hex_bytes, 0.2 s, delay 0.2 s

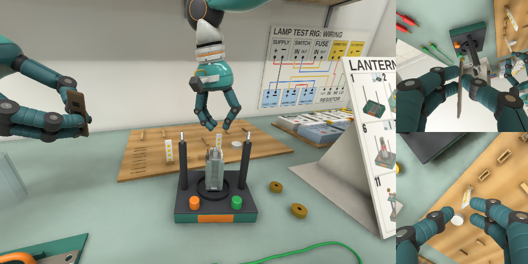R 52 144 375, 17 98 5, -86 12 49, 19, tips 0 -19 145, 12 18 146, -12 17 146. L -159 67 192, 75 65 8, 13 -27 96, 0, tips 0 6 145, 12 -10 146, -12 -9 146. Base. Head -16 24. Camera 1077, 0 41 91, 100 0 0

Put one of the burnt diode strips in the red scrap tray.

800800800800800800D898008008008008008008008008009EA65A7088869C7986FFF800800800800800800800800800800800800800800
